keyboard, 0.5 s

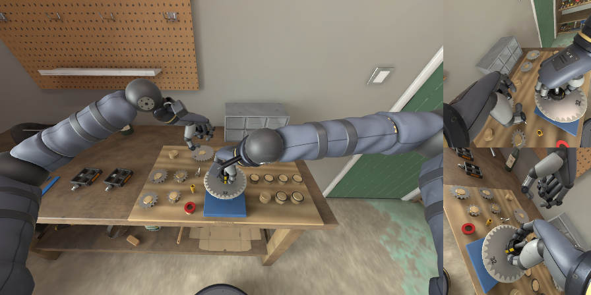R 12 384 307, -1 100 2, -54 -2 84, 38, tips 15 19 125, 24 72 126, 6 72 126, -10 41 63, -22 40 56. L -60 317 376, 17 98 -11, -66 3 -75, 16, tips 17 -25 106, 17 -69 107, 6 -43 74, -10 -40 66, -22 -39 60. Base. Camera 542, 0 66 75, 100 0 0

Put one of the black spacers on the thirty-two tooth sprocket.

R> f9 s1 z2 thumb 0 -5 0 index 0 2 0 middle 0 3 1
